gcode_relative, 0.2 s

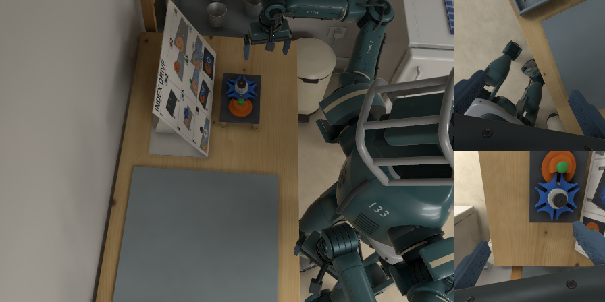R 135 -548 232, 0 0 -100, 99 -17 0, 110. L 273 117 289, 0 0 -100, 50 -87 0, 110. Base. Camera 606 316 1460, -18 -42 -89, -94 34 3

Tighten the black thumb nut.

M2
